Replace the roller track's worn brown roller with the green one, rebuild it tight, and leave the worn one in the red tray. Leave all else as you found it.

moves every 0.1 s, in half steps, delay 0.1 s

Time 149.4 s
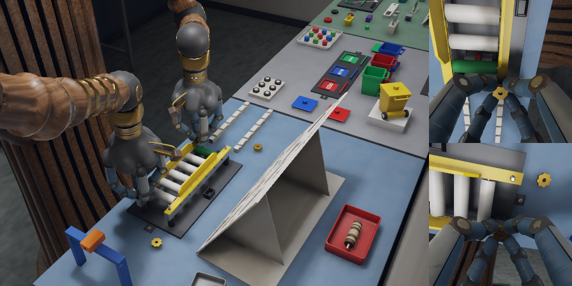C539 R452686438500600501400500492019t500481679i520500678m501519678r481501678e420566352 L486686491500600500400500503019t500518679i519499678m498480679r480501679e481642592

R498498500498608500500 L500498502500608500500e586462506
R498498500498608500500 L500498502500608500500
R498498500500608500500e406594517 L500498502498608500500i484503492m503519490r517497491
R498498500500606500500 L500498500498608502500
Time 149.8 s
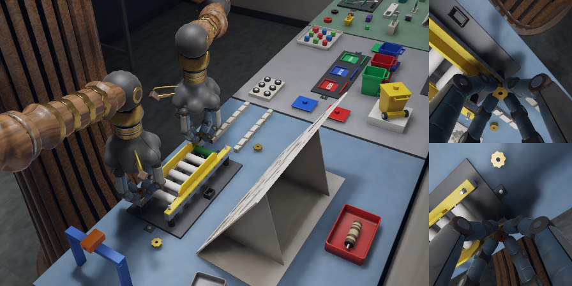C539 R452686437500600501420499561019t500481679i520500678m500520679r481501678e399586353 L486686492501600500428501570019t500518679i519499678m498480679r480501679e502632593

R496498501498606500500 L500498500500608502500
R496500503498608500500i484502491m498483490r516498491e418592546 L500498500500608500500e598430476
R498498502498608500500 L500498500500606500500
R496498503500608500500e424588565 L498498500500606500500
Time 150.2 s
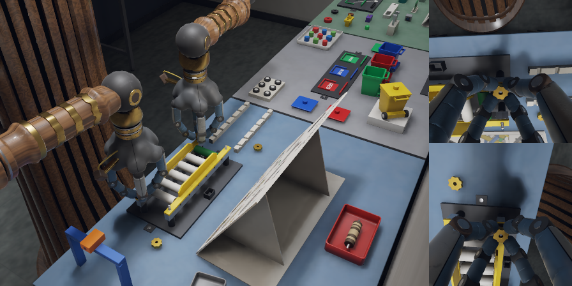C539 R452686437500600500492500600019t500482679i519501678m500520679r481501678e380606362 L486686492501600501503499600019t500519679i519500679m499480679r480501679e525617587

R498500502500608500500 L498498500498608502500i484502491m503518490r517496491
R498498502498608500500e437582580 L498498500498608502500
R498498502498606500500 L498498500500608500500
R498498502498606500500e450574592 L498498500500608500500
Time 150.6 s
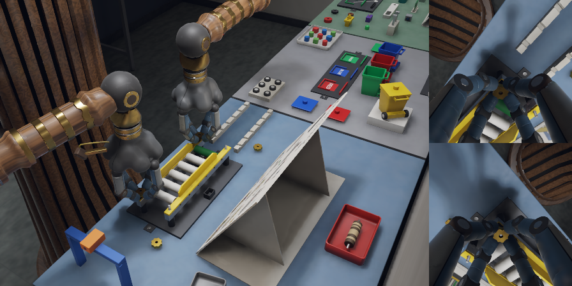C539 R451687437500600501575500566019t500482679i520501678m500520678r481501678e365624380 L486686492501600500583499556019t500519679i519500679m500480679r480500679e543597576

R498498502498608500500t500513492 L498498500500608502500
R498498502500608500500e465560596 L498498500500608502500
R498498502500608500500i485502491 L498498500500608502500
R500498500498608500500e479546594 L498498500500608502500
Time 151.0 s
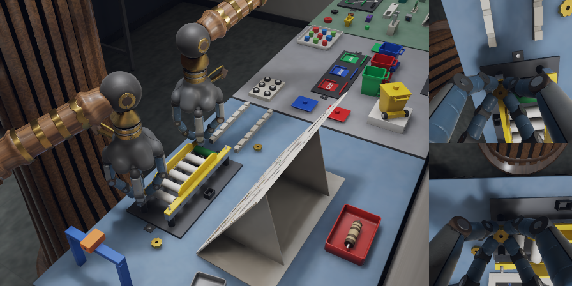C539 R451687437500600501599500487019t500482678i520501678m500520678r481501678e356637400 L486687491501600500597499476019t500519679i519501679m500480679r481500679e554577559

R500498500498608500500 L498498500500608500500
R498498500498606500500e490534584 L498498500500606500500
R498498500498600500500 L498498500500602502500
R500498500500596500500t500512494i486503493m498485492r513498493 L498498500500596502500t500487493i485502491m502517491r515497492
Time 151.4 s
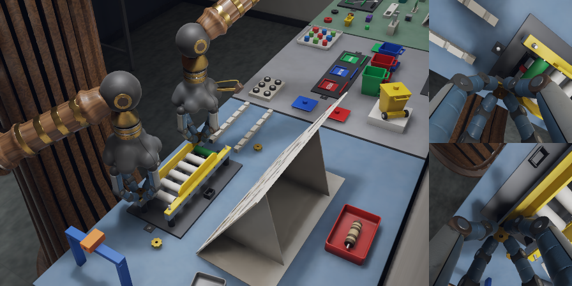C539 R451687438500600500567500426019t500481678i520501678m500520678r481500678e353644419 L486687491500600500557500418019t500519679i519501679m500480679r481500679e557558539

R500498500500594500500t500506497i494501497m499493497r506499497e501508522 L498498502500594500500t500494497i493501496m501508496r507499496
R498498500498594500500t500500499i501500500m500501500r500501500e504502499 L498498502500594500500t500501500i500500501m499500500r500501500
R498498500500554500500t500499500i501500500r499500500e504498483 Lt500501500i501500500m500499500r499500500
R498498500500472498500t500499500i501501500m500502500r499500500 L498498500500472500500t500502500i501500500m500499500r499500500
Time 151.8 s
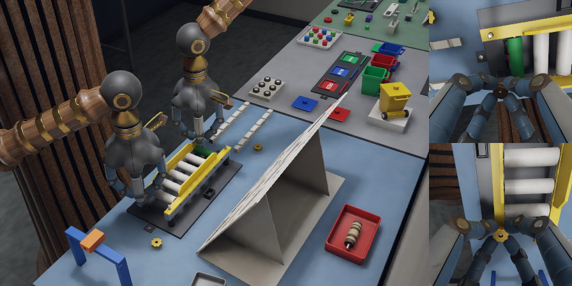C539 R451687437500600500512500401022t500479679i522500679m500521679r480501679e353645421 L486686491500600500501500400022t500520680i521500680m500478680r479500679e555545523

R500498502500412498500t500499500i502501500m500503500r498500500 L498498502500412500500i502500499m501498499r498499499
R500498502498390500500t500497499i504500499m500504500r496500499e515470421 L499498504500392500500t500504500i503500499m500497499r496500499
R498498502500386500500t500494499i507499500m500506500r493500500 L500500502500390500500t500508499i507499499m499493499r492500500
R496500503500388500500t500494499i505499500 L498500500500390500500m499494500r494500501
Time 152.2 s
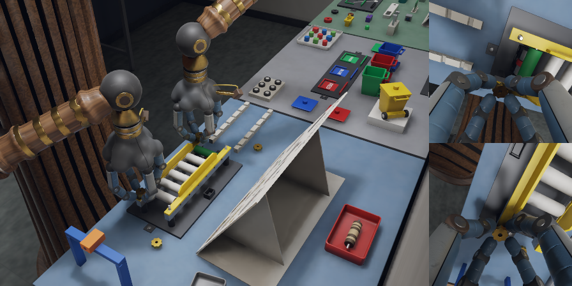C539 R451686437500600500583500444032t500474678i526501678m500526678r475500678e356639404 L486686491500600500576500435034t500527679i526500678m500473679r474500678e557561543

R498500500500390500500t500496500i503499501e529452407 L498500500500392500500t500504500i504500501m500497500
R500500500502392500500 L498500502500392498500
R500498500502392500500 L500502502500392498500
R498498500500392500500e550432408 L498500500500392498500i499500500e459598583
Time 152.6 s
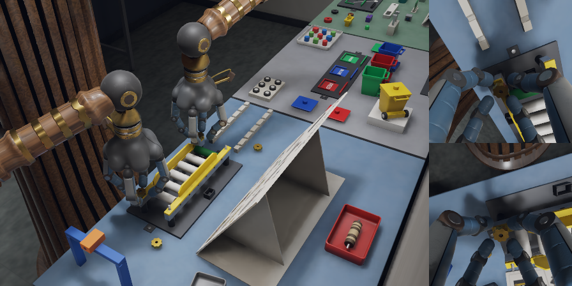C539 R451686437500600500599500515037t500471678i528500679m500528678r472500679e364626382 L486686491500600500600500503038t500529679i529500679m500472679r472500679e552580563

R498498502500392500500 L498500500500392498500
R498498502502392500500 L496500503500392498500
R498498500502394500500e564416426 L498500500500394498500
R498500500502394500500 L498500500500394498500
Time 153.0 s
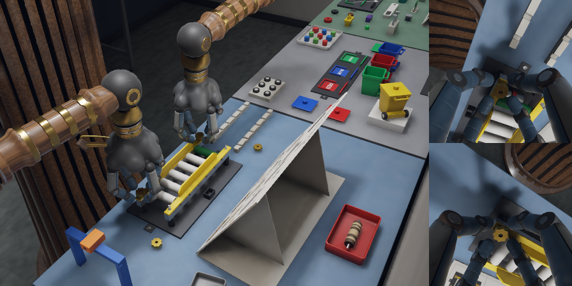C539 R452686437500600499556500583035t500471678i528500679m498526678r472500679e378609364 L486686491500600500565500576038t500529679i528500679m500472679r472500679e539601579

R496500503502392500500m502502501 L498500502500392498500
R498498500500392500500e582412452 L500500500500392498500
R500498500500392500500 L498500500500392500500m498498501
R500498502500392502500 L498500500500392500500m499499500
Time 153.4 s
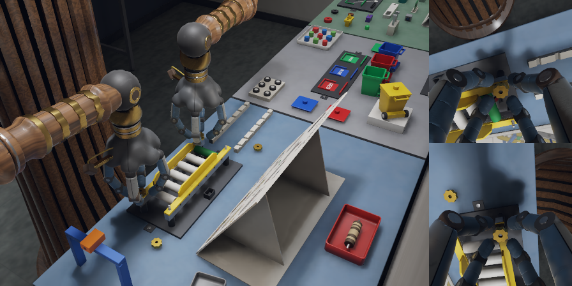C539 R452686437500600499465501594037t500471678i528500679m500528679r472500679e397589354 L486686491499600500477500597037t500529679i528500679m500472679r472500679e521620590

R498498502500392500500 L498500500502392498500e398574519
R498498500502392500500 L498500502502394498500
R496498501502394502500e587410500 L496498503500394498500
R496500501500394502500 L496500501500392498500
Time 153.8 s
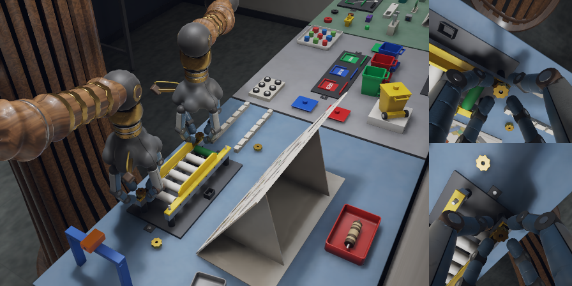C539 R451686438500600500407500537037t500471678i528500679m500528679r472500678e418569351 L486686491500600499412500548038t500529679i527502679m500472679r472500679e498634594

R498500502500392500500 L498500500502392498500
R500498500500392500500 L498500500502392500500i502498500e409546485
R500498500500396500500 L498500500500396500500
R500498500500402500500e581428541 L498498500500402498500
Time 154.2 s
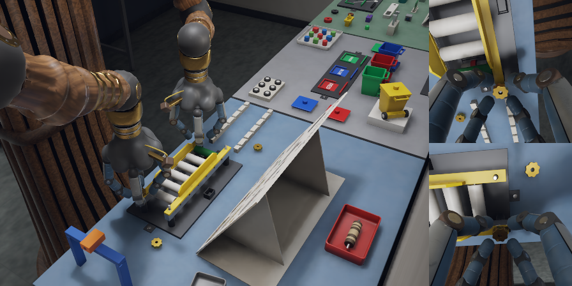C539 R452686437501600500410501457037t500471678i528500679m500528679r472500679e439551358 L486686491500600499405499468038t500529679i528500679m500472679r472500679e478644592

R498498502500406500500t500503500i497500500m500497500r503500500e551454531 L498498502502406498500t500495499i497500500m500503500r504500500e437522481
R498500500500406502500t500504500i495500500m500495500r504500500e518482510 L498500502502406500500t500494499i496500500m500505500r505500500
R498500500500408502500t500504500i495500500r505500500e502498502 L498502500500410500500t500494500i496500500r506500500
R500500500500440500500t500504500i495500500m500495500r505500500e500498500 L498500498500440498500t500495500i495500500m500505500r506500500e470508488
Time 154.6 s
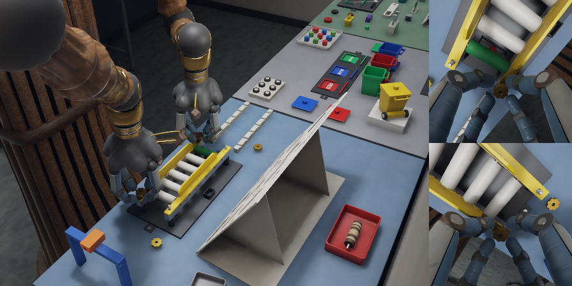C539 R451687437500600500457500410029t500475678i524500679m500524679r476500679e445545362 L486687491500600500447500415027t500523679i525500679m500476679r477500679e465648589

R498500500500478500500t500504500i495500500m500495500r505500500 L498498500500478498500t500495500i495500500m500505500r506500500
Rt500504500i494500500m500495500r505500500 L498498500500496500500t500495500i495500500m500505500r503500499
Ri494500500m500495500r505500500 Lt500499500i495500500m500500499r501500499
R498498502500504500500t500501499i496500498m500497498r503500498 L500500502500504500500t500497498i495500498m500506497r508500497
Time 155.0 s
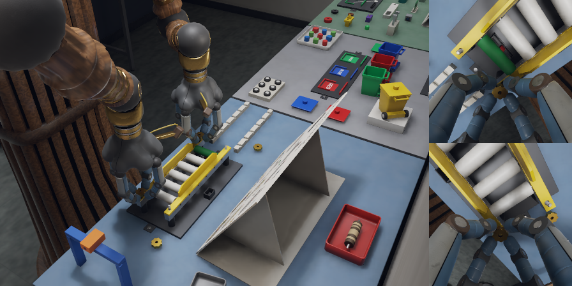C539 R451686437500600500461500408023t500478679i520500680m500520680r479500680e446545362 L486686491500600500451500413023t500520680i521500680m500477680r478500680e464648588

R498500502500538500500t500506497i490500494m500490494r510500494 L498502502500538500500t500492495i489500494m500513493r515500493
R498502502500582500500t500510494i484500489m500484490r516500490e425564458 L498500502500582500500t500491495i488500493m500515493r516500492
R498500500500604500500t500511494i482501489m499482490r518499490 L498500500500604500500t500490494i487500492m501515492r517499491
R498498500500608498500r517498491 L498500500500610498500t500489494i486501492m501516492r518498490e564480511
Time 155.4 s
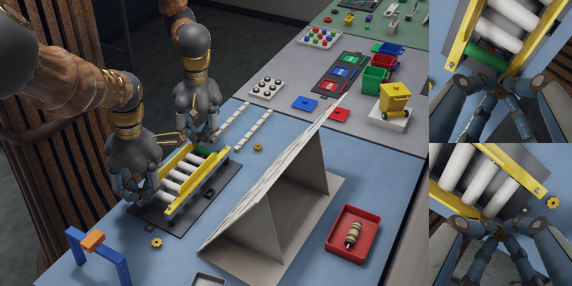C539 R451687437500600500415500448019t500480678i519499678m501519678r480501678e432556355 L486687491500600500409500458020t500519678i519498678m498479679r480501680e472646590

R498498502500610498500t500509495i483502491m498484491 L498500502500610500500t500489494i485502491m502517491r520497489
R498498502500608500500 L500498502500608500500i485503491
R500498502500608500500i483503491m497484491e404590493 L500498502500608500500e586464508
R500498502498608500500 L500500500498608500500m503517491
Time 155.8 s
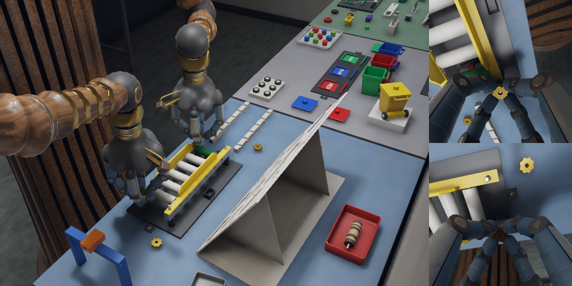C539 R451687437500600501402500519019t500480677i519499678m501519678r481501678e410575351 L486687491501600501405501530019t500519678i519499678m498480678r480501679e490639593

R498498500498608500500e407594515 L500498500498606502500
R498498500498608498500 L500498500500608502500
R500498500498608498500 L498498500500608500500
R500498500500606500500r517497490e417590544 L498498500498608500500t500488494i485503492r519496490e596430482
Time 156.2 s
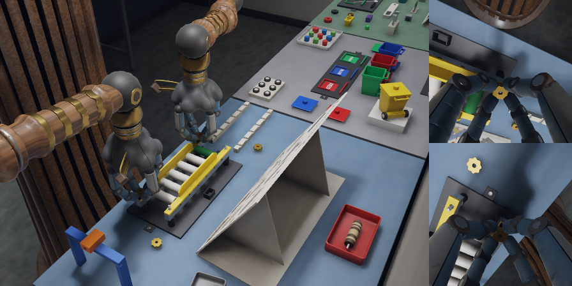C539 R451687438500600500448500586019t500480677i519499678m501519678r480501678e390596356 L486687492501600501459500591019t500519678i519499678m499480678r480501679e513626591

R498498500500606500500 L498498500498608502500
R498498500498608500500 L498498500500608502500
R498498500498608500500e431586572 L498500500500608502500
R498498500498608500500 L498498500498606502500
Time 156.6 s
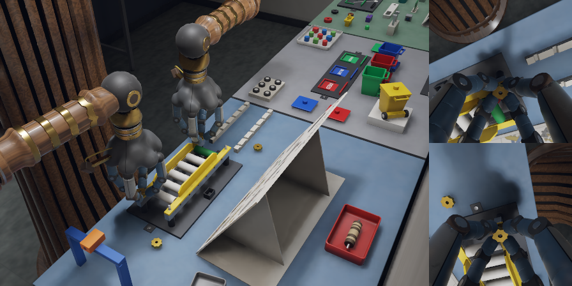C539 R451687438500600501529499596019t500480677i519500678m501519678r481501678e372615370 L486687491501600500540499592019t500519679i520500678m499480678r481501679e533608583

R498498500498608500500e442578587 L498498500498606502500
R498498500498608500500 L498500500500608500500
R498498500498608500500e457566593 L498498500500608500500i484503491m502515492r519495489
R498498500498606500500 L498498500500608502500
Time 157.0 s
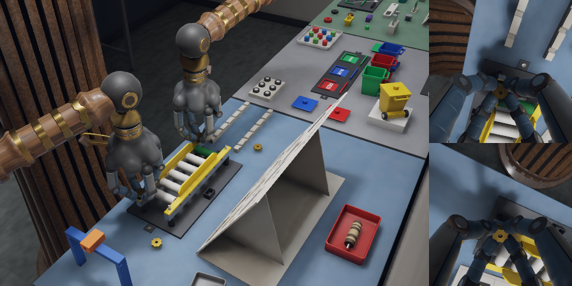C539 R452687438500600501594500533019t500480677i519500679m501519678r481501678e360631390 L486687491501600500598499522019t500519679i520500678m500480678r481500679e549588569

R498498500500606500500e471554595 L498498500500608502500
R498498500500608500500i483503490r517497491 L498498500500608500500
R498498500498608500500i482508490m496483491r517496491e484540589 L496500503500608500500t500490494i485504491m501515492r517493490
R498498500498608500500t500508496i482514490r516495491 L496500503502608502500t500493496i489505494m501512494r512488493
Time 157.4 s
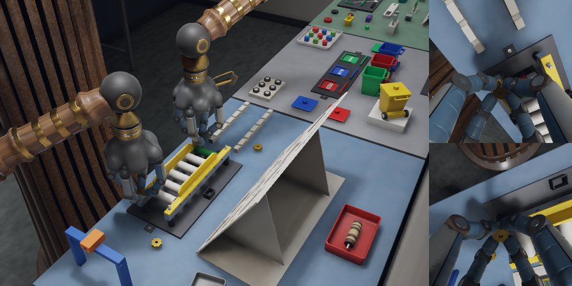C539 R451687438500600501588500452019t500481677i518493678m500519678r481500678e354641410 L486687491501600499581499442020t500519678i520501678m501479679r482504678e556568550

R498498500498604500500t500507497i486517492m496484491r514494492e495528576 L496498503502602502500t500491495i487503493m500513493r513489493
R498498500498598500500t500508496i484516491m498482490r517496491 L498498502502596500500t500489494i484502492m499515492r515490492
R498498500498594500500t500504498i492504496m500491495r509499496e502510526 L499498504500594500500t500495497i492501496m499508496r508496496
R498498498500594500500t500500499i500498500m502500500r501502500e504502499 L499500504500594500500t500501500i500499500m499501500r500502500
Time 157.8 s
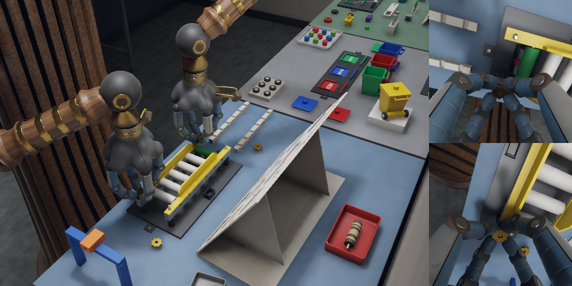C539 R452687438500600500539500408020t500480678i518496678m497520679r480498679e353645422 L486687491500600499528499404021t500519678i521502678m502479679r482502679e556551530

R498498498500568500500t500499500i501498500m502501500r500502500e502498488 L500498502502568500500i501499500m499500500r499502500
R498498500500490500500t500499499i502500500m501502500r499501499 L500498502502490500500t500501500i501500500m500499500r498500500
R498498502500418500500t500499499i502502499r498500499 L500498502500420500500t500502499i502500499m501498499r498499499e518558582
R498498502500392500500t500498499i502502499m500503500r497500499 L501498504498394500500t500503500i503500499m500498499r497499499
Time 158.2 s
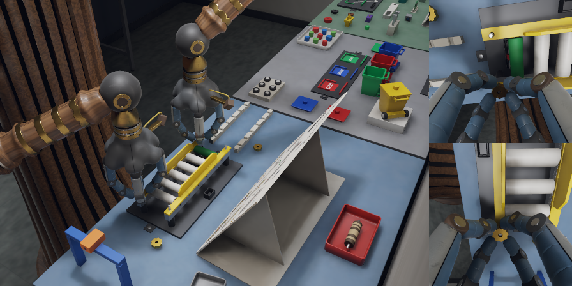C539 R451687437500600500539500408025t500477678i521493678m500522679r479500678e354643414 L486686491500600500528500404025t500521678i523502679m502477679r480503679e556551531

R498498502500388500500t500494500i507504500m500506500r494500500e518464413 L501500504498390500500t500507500i507499499m499494499r492499500
R498498502500388498500t500494501i508505501m500506500 L498500500500390500500i505499501m499495501r493498501
R498498500500390498500t500497501i506505501r496500501e529454407 L498500500500392500500i503499501m499497501r495498501
R498500500500392500500 L498500500500392498500r498498500
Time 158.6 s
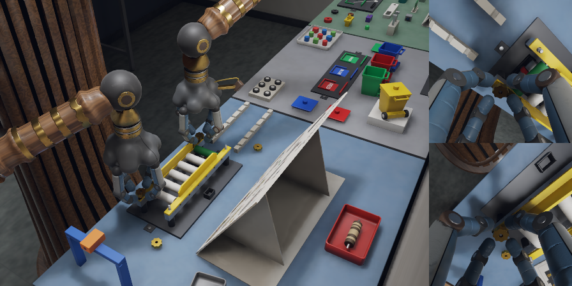C539 R451686437500600499595500469036t500472678i528498679m500527679r473500678e358634394 L486686491499600500591501458036t500528678i529501679m501472679r474501678e556570553

R500500502502392500500i500502500 L498500500500392498500r498499500
R500498500502392500500t500500501r499500500e548432408 L498500500500392498500r499499500
R498498500502394500500 L498500500500392498500
R498498502502394500500 L496500503500392500500
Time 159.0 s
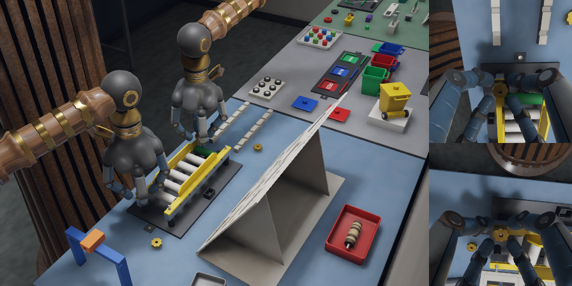C539 R451687437500600500581500558036t500472679i529500679m500528679r472500679e370619373 L486686491500600500587500549037t500528678i528500679m501472679r472500679e547590571

R498498502500392500500e568418426 L498500502500394498500
R498498500500392500500 L498500502500394498500
R496500503502392502500m503502501 L498500500500392498500
R498500502500392500500 L498500500500392498500m497498500
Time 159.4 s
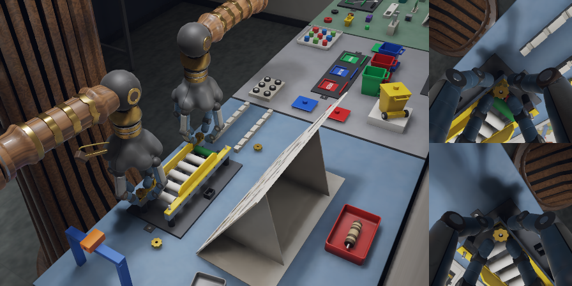C539 R451686438500600500511500599036t500472679i529500679m500528679r472500679e387600358 L486686492500600500522500597036t500528678i528500679m501473679r472500679e532610585

R500500500500392500500e582412462 L498500500500392498500e406586536
R498498500502392500500 L498500500500392498500
R498498500502394500500 L498500500500392500500
R498498500500394500500 L498500502502394500500
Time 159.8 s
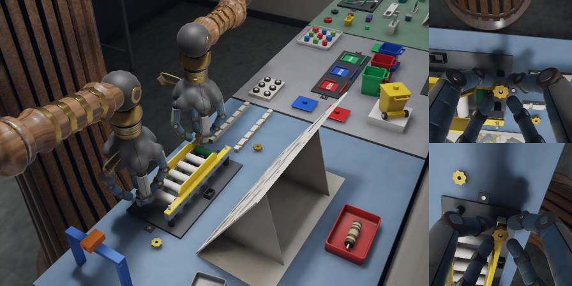C539 R452687437501600500441501581036t500472679i529500679m500528679r472500679e406580352 L486686491499600499451500587037t500528678i528500679m500471679r472500679e510627592

R498498500500392502500 L498500502502394498500
R498498502500392502500 L498500500500392498500e397558498
R498500502500392500500r498502501 L496500501500392498500i500499500
R498498500500392500500e589420528 L498500500502392498500
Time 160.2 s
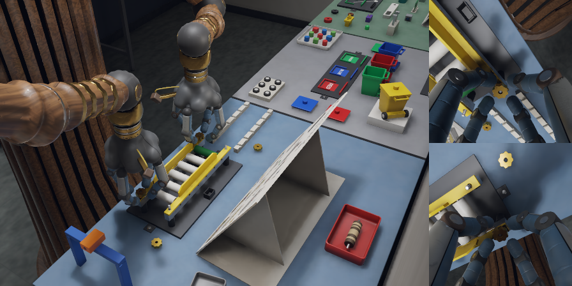C539 R451687438501600500400501500036t500472679i528500679m500528679r472500679e428560354 L486686491500600500401500512037t500528678i528500678m500471679r472500679e488640593

R500498500500394500500 L498500500502394500500
R500498500500400500500 L498500500500400500500
R498498500500406502500t500503500i498500500m500498500r502500500e559448534 L498498500500406498500t500499500i499500500m500502500r502500500e435522483
R498498502500408502500t500505500i495500500m500495500r505500500e522478513 L498498502502406498500t500496500i496500500m500505500r504500500
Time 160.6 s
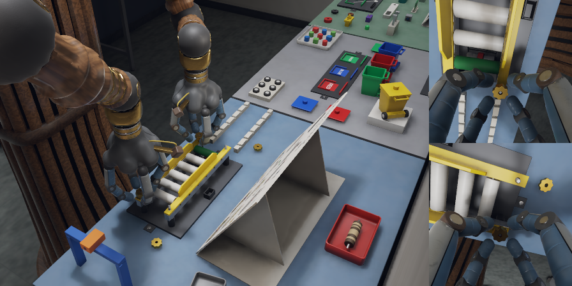C539 R452686437500600500422500437035t500473679i528500679m500528679r472500679e445546362 L486686491500600499415500447037t500528678i528500679m500471679r472500679e471646590

R498500500500408500500t500506500m500495500e505496503 L498498500502406500500r505500500
R498500498500432500500t500506500i495500500m500495500r505500500e500500502 L498500500500432500500t500496500i495500500m500506500r505500500
R498500500500470500500t500506500i495500500m500494500r505500500 L498500500500472498500t500496500i495500500m500506500r505500500e500498500
Rt500501499i495500500m500494500r505500500 L498502500t500496500i495500500m500506500r505500500
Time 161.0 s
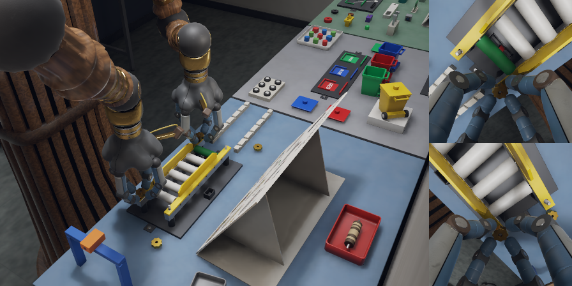C539 R451686438500600500462500408023t500479680i522500679m500522680r478500679e446545362 L486687491501600500451500413025t500522679i522500679m500478680r478500679e465647589

R498502500t500500499i495500500m500497500r506500500 Lt500496500i495500500m500501499r505500500
R498502500t500505498i496500498m500495497r504500498 Lt500496500i500501500r500500499
Rt500511495i490500494m500489493r511500493 L498500500t500498499i495500498m501507497r506500497
Rt500515493i484500490m500483490r517500490 Lt500494496i489500493m501515493r512500493
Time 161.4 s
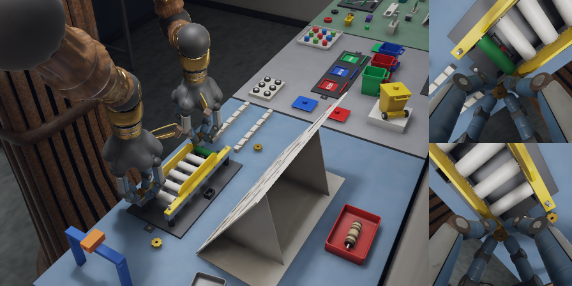C539 R451687438500600500461500408021t500480679i521500679m500521679r480501679e446545362 L486687491501600500450500413022t500520679i521500679m499478679r479500679e465648588

Rt500515493i483500490m500481490r518499490 Lt500493496i486500493m501517493r514500493
R498500500500510500500t500514493 L498498500500510500500t500493496m501515493
R498500500500552500500m500481490e451538471 L498498500500550500500i488499494m500514493
R498500500500592500500 L498498500500590500500
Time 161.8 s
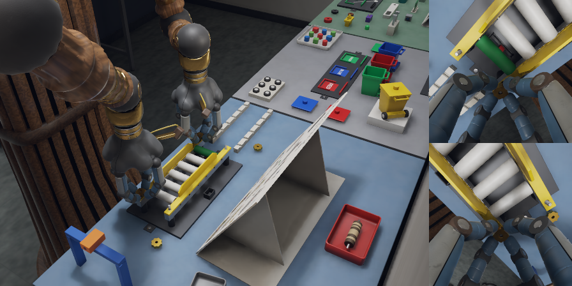C539 R452687438500600500446500416020t500481679i520500678m501521679r480501679e441549359 L486687492500600500436500423020t500520678i520500679m500480679r480500678e468647589

R498500498500606500500 L498498500500606500500t500492496i487499493r513500493
R498500500498608500500e402586467 L498500500500610500500t500491495i485499492m500516491r515500492e572474512
R498500500498608500500 L498498500500610500500t500490494i484499491m500518490r517500491
R498500500500608500500 L498498500500608500500i483499490
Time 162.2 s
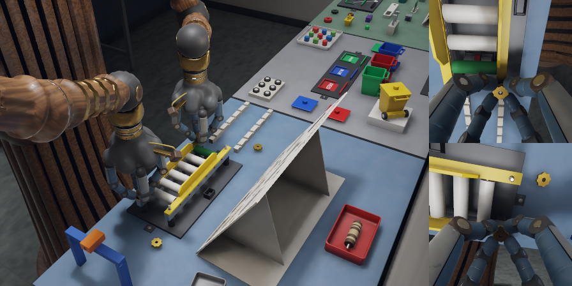C539 R452687438500600500402500483020t500481679i520499678m501520679r480501679e420567352 L486687491501600500400501495020t500519678i520500678m499480679r480500678e484641592

R496500501500608500500 L498498500500606502500t500490494e590460505
R496500501498608500500 L498498500500608502500i484499491r518499490
R498500500498608500500i484502491m498481489r517497490e406598519 L498498502498608502500
R498500502498608500500 L498498502498608502500
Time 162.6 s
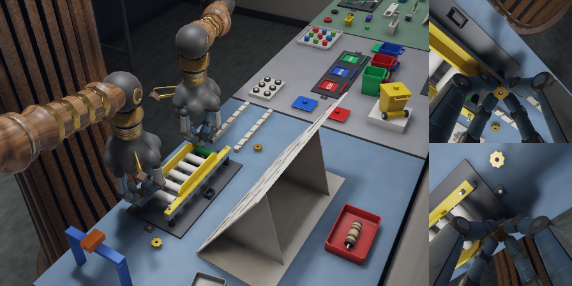C539 R452687437500600501421499562020t500481679i520499678m501520679r480502679e398587353 L486687491500600500430500571019t500520678i519500678m499481679r480500678e506630592

R496500503498608500500 L498498500500608500500
R498500500500608498500e416590546 L498498500500608500500e593430471
R498500500500608498500 L498498500500606502500
R498500502498608500500 L498498500500606502500
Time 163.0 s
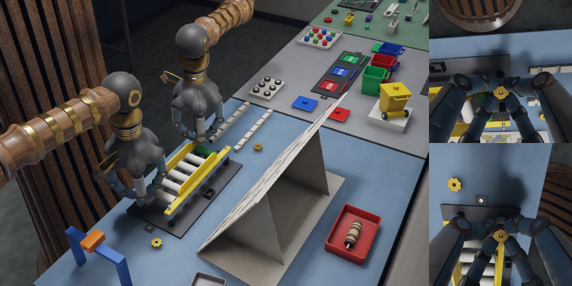C539 R451687437500600501504499600020t500481679i520499678m504521679r480502678e379607363 L486687491501600500515500599019t500520678i519500678m495481679r480501678e527614586

R498500502498608500500m495481489r517496490e434586576 L498498500500608500500t500491495i486499493m504515492r515498492
R498498500500608500500t500511494i486504493m489483491r516495492 L498498500500608500500t500493496i489499494m509511494r512498494
R500498502500608500500t500512494i485504492m484484491r518494490e444576589 L498498500500608502500t500491496i486500493m514512494r513498493
R500498502498608500500t500512493 L496498501500610502500t500490495i483501491m518512494r515498492
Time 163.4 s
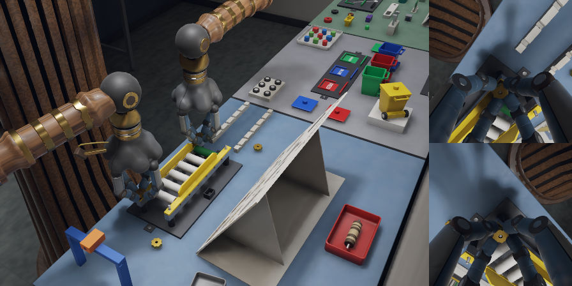C539 R451687438500600501570499572017t500482679i519500678m506518678r479501679e364625381 L486687491501600500577499563018t500520678i520500679m492483678r481501678e545594574

R500500500498608500500m486484491r519495489e461566596 L498498502500610502500t500488494i481501490m514514493r516498491
R500500500498608500500i486503492m485484491 L498498502502608502500t499490495i484501491m513511494r514497493
R500498498498608500500e473552597 L498498502500608500500t499492496i486501493m512509495r511497495
R500498498498610500500 L498498502500608500500t499491495i485502492m513511494r513496494
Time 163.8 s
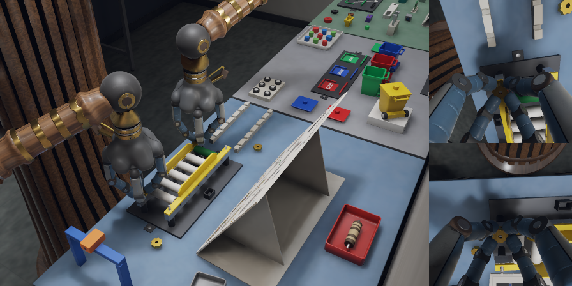C539 R451687438500600501600500497017t500482679i519500678m507518678r480500679e356638402 L486687491500600500599499485018t500520678i521497679m495482678r481504678e555574556

R500498498498610500500e484538589 L498498502500608500500t499490495i482505490m514513493r514494493
R498498498498598500500 L500498502502598500500t499489494i479507489m515514492r515495492
R497498496498558500500t501513493i488503493m484485491 L501498504502558500500t499489494i480508489r513495492
L503498504500520500500t499489494i480509489m515514492
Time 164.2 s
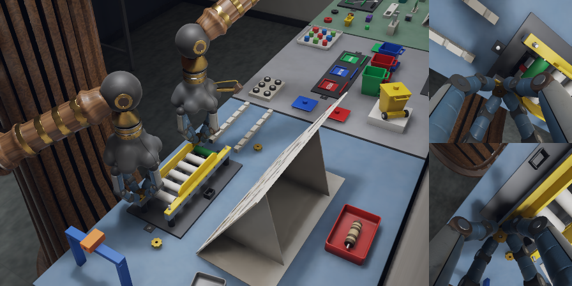C539 R452687438500600500576500435016t500482679i518498677m508518677r480502678e353644416 L486687491500600500568500426019t500520678i520496679m500482679r482503678e557559539

R498498498t501512494i488505494r520493489 Lt499489494r514493492
Rt501512494r519493489
R498498498500502498500t501509496i492504496m488489495r513496493 Lt500492496i487504493m504511495r510496495
Rt500503499i498501499m496497499r504498498 Lt500498499i496502499m502503499r503498499
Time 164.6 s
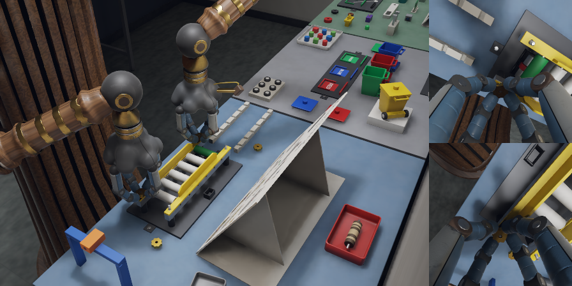C539 R452687438500600500576500435017t500481679i518498677m509518677r480502678e353644416 L486687491500600500567500426019t500520678i520497678m500482679r482503678e557558540

Rt500500499i501500500m500501500r499500500e503498490 Lt500501500i501500500m500499500r499500500
Rt500499500i501500500m499502500 Lt500502500i501500500r499500500
Rt500498499i501501499m498502500r498500500 Li502501499m501499499r498499499
Rt500498500i502501499m498502500r497500500 Lt500502499i502501499m501498499r498499499
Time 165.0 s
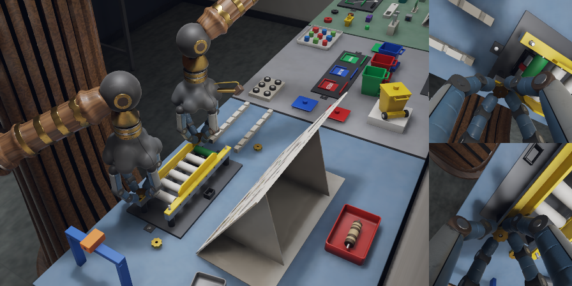C539 R451687438500600500575500434021t500479679i521497678m509520678r479502679e353643415 L486687491500600500567500426023t500522678i522496679m499479679r480504678e557558540

Rt500493499i506501499m497507500r493499500 Lt500506500i507501500m501492499r493499500
Rt500492499i509502500m495507500 Li506502501m501491500r493498501
Rt500495500i507502501m494506501r496498500 Lt500504501i505502501m500494501r494498501
Ri507502502m495503501 Li502502500
